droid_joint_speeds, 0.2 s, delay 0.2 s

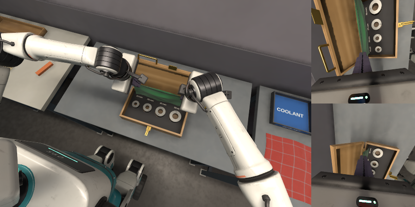R joints -48 125 56 104 -73 69 -53, 511 -267 163, 28 14 -95, -95 -7 -29, 3. L joints 113 4 -98 84 -83 80 -7, 497 -59 163, 30 -5 -95, -95 -7 -30, 3. Torso joints 328. Base. Camera 241 -258 725, 33 15 -93, 38 -92 -1

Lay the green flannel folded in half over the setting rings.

[-0.08, -0.10, 0.02, 0.14, -0.13, -0.04, 0.10, 1.00, -0.02, 0.02, -0.08, 0.13, -0.03, -0.11, 0.09, 1.00, 0.002, 0.000, 0.000, 0.00]
